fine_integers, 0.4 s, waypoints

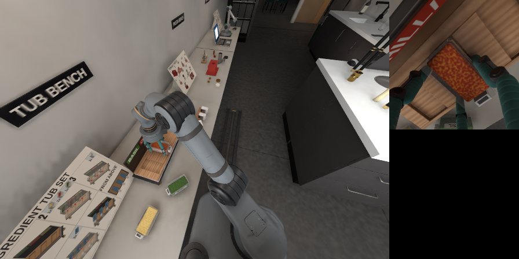R 320 499 107, 0 0 -100, 100 0 0, 83. Base. Camera 13 190 780, 59 18 -79, 29 -96 0
32020,49904,10689,22216,22194,45,8324,0,0,0

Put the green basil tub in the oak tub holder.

32098,49944,11540,22234,22191,25,9715,-17,-2,0
